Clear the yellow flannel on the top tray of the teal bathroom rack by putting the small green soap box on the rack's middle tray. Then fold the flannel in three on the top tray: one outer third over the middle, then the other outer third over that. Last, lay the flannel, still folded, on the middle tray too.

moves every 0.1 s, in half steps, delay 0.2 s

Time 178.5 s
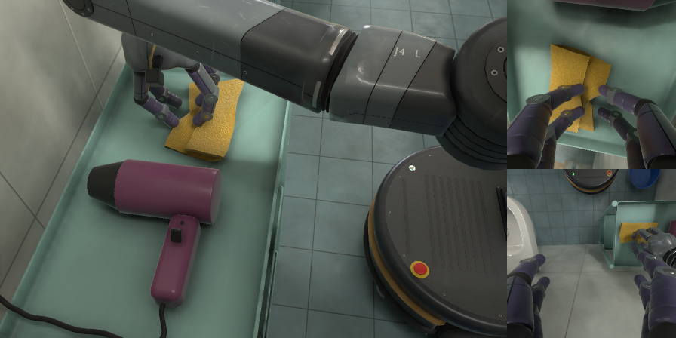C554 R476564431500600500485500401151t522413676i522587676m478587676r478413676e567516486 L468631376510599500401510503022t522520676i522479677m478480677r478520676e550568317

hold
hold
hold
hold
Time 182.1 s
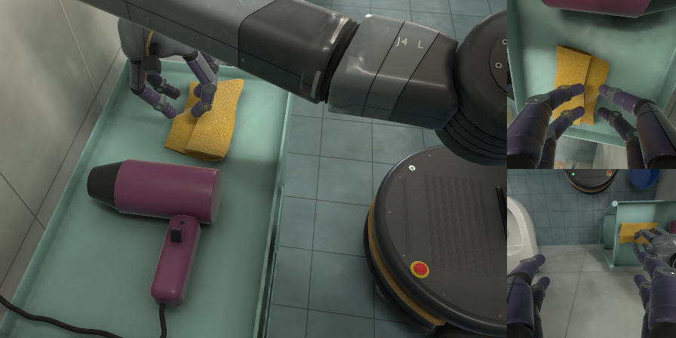C554 R476564431500600500485500401151t522413676i522587676m478587676r478413676e567516486 L468626376510599500401510503022t522520676i522479677m478480677r478520676e549566317

hold
hold
hold
hold
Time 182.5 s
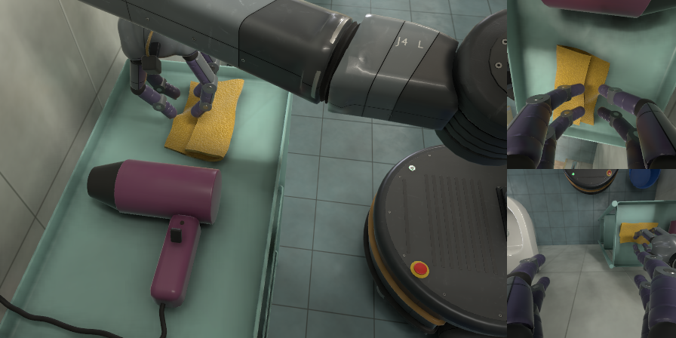C554 R476564431500600500485500401151t522413676i522587676m478587676r478413676e567516486 L468626376510599500401510503022t522520676i522479677m478480677r478520676e549566317

hold
hold
hold
hold
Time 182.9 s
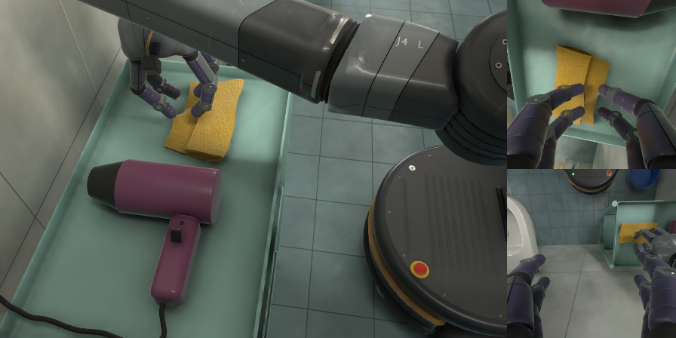C554 R476564431500600500485500401151t522413676i522587676m478587676r478413676e567516486 L468626376510600500401510503022t522520676i522479677m478480677r478520676e549566317

hold
hold
hold
hold
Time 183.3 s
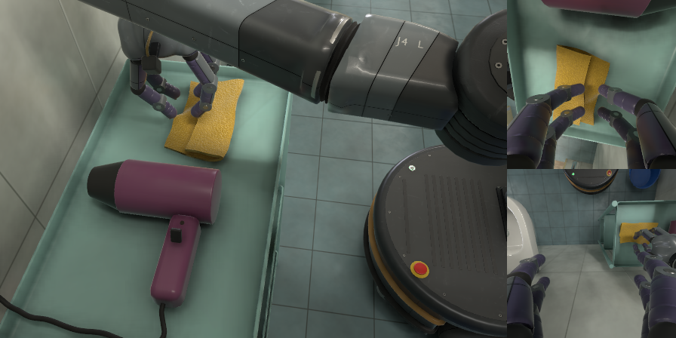C554 R476564431500600500485500401151t522413676i522587676m478587676r478413676e567516486 L468626376510599500401510503022t522520676i522479677m478480677r478520676e549566317

hold
hold
hold
hold
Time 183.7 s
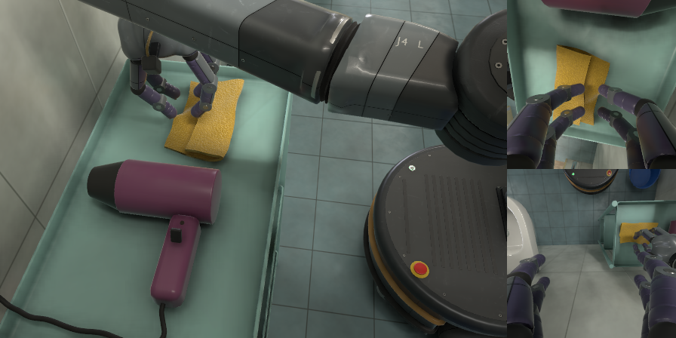C554 R476564431500600500485500401151t522413676i522587676m478587676r478413676e567516486 L468626376510599500401510503022t522520676i522479677m478480677r478520676e549566317

hold
hold
hold
hold
